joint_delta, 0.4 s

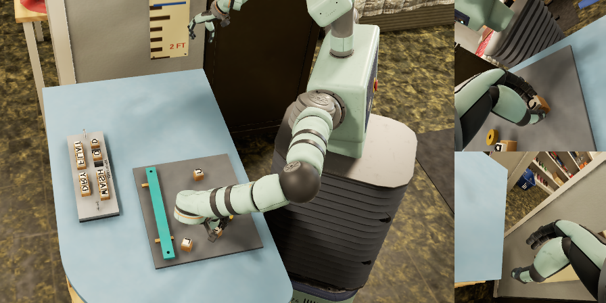R joints 93 70 -70 118 90 -90 101, 542 -171 163, 0 1 -100, 100 0 0, 47, tips 12 10 104, 17 70 105, 4 69 105. L joints 109 120 -132 106 159 -89 -103, 261 476 34, 0 0 -100, 40 92 0, 23, tips 13 -21 105, 18 -57 105, 3 -57 106. Torso joints 180. Base. Camera 41 1379 1308, 16 -67 -72, -95 -31 8

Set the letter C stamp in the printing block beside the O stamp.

R500500500500500500500499t500500500i500499500m500500500 L500500500500500500500483t502478493i499512496m501506497 B500500500
